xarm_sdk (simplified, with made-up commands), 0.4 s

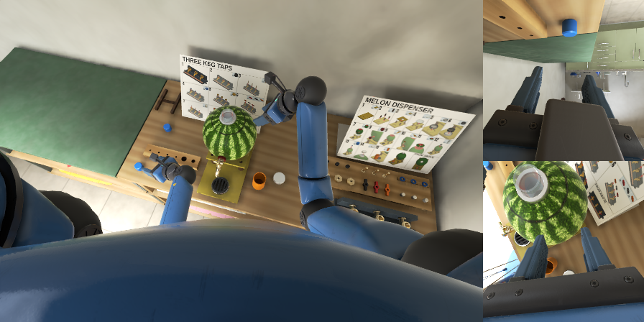R 535 -24 347, 24 48 -84, 89 -46 -1, 50. L 404 406 133, 32 81 -49, -87 45 18, 60. Base. Camera 90 4 962, 40 4 -91, 9 -100 0
right.set_servo_cartesian([534.6, -24.2, 346.8, -179.4, -32.5, 62.4])
right.set_gripper_position(450)
left.set_servo_cartesian([403.6, 406.3, 133.1, 159.9, 58.5, -134.8])
left.set_gripper_position(545)
base.move(0.0, 0.0, 0.0)

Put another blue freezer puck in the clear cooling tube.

right.set_servo_cartesian([524.6, -66.4, 325.3, -178.9, -32.4, 60.7])
left.set_servo_cartesian([429.5, 499.4, 112.9, 178.0, 39.5, -103.6])
base.move(-0.1, 0.1, 0.0)
